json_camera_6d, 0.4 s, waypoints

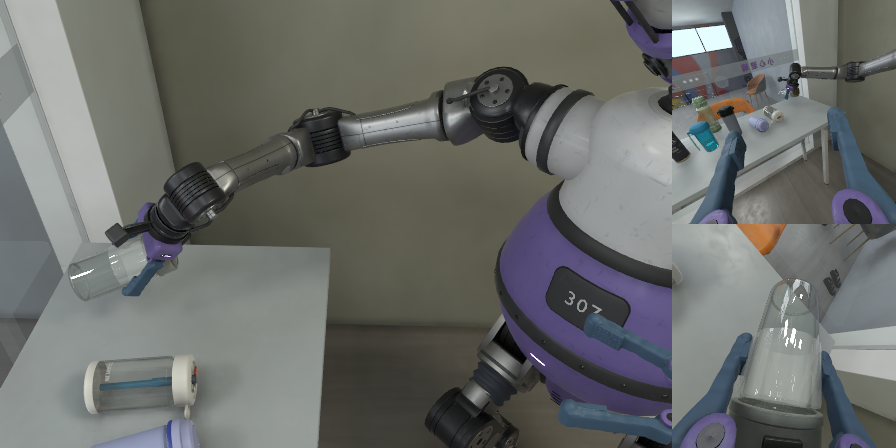R -341 67 980, -65 54 54, -34 -84 43, 74. L 251 145 600, -87 -25 42, 48 -61 63, 100. Camera 1534, 0 -77 -64
{"right": {"position": [-0.341, 0.067, 0.980], "rotation": [-0.679, -0.098, -0.727, -0.339, -0.837, 0.429], "gripper": 0.074}, "left": {"position": [0.251, 0.145, 0.600], "rotation": [-0.096, -0.755, -0.649, 0.479, -0.607, 0.635], "gripper": 0.100}}

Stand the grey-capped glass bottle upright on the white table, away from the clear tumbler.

{"right": {"position": [-0.367, 0.048, 1.003], "rotation": [-0.606, 0.252, -0.755, -0.504, -0.856, 0.118], "gripper": 0.065}, "left": {"position": [0.251, 0.145, 0.600], "rotation": [-0.095, -0.754, -0.649, 0.479, -0.606, 0.634], "gripper": 0.100}}
